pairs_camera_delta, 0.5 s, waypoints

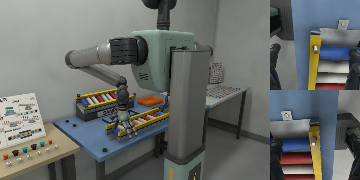R 270 180 1456, -3 96 26, 69 21 -70, 126, tips 0 -73 146, 23 97 134, 0 73 147, -23 99 132. L -78 255 1136, -3 97 26, -68 -21 70, 126, tips 0 76 145, 23 -102 129, 0 -74 147, -23 -102 129. Base. Camera 579, 0 -97 -23

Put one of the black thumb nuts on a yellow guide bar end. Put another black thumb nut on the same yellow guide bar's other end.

R: position x=-48 y=-43 z=-36 rotation rx=-0.2 ry=-15.8 rz=-4.4 grip=-23 thumb thumb_x=+0 thumb_y=+12 thumb_z=-1 index index_x=+0 index_y=+5 index_z=-4 middle middle_x=+0 middle_y=-16 middle_z=+0 ring ring_x=+0 ring_y=+4 ring_z=-4 | L: position x=-58 y=-39 z=-46 rotation rx=-0.1 ry=-29.0 rz=-7.4 grip=-23 thumb thumb_x=+0 thumb_y=-16 thumb_z=+0 index index_x=+0 index_y=+0 index_z=+0 middle middle_x=+0 middle_y=+16 middle_z=+0 ring ring_x=+0 ring_y=+0 ring_z=+0 | base forward=+0 left=+0 turn_left=+0.0
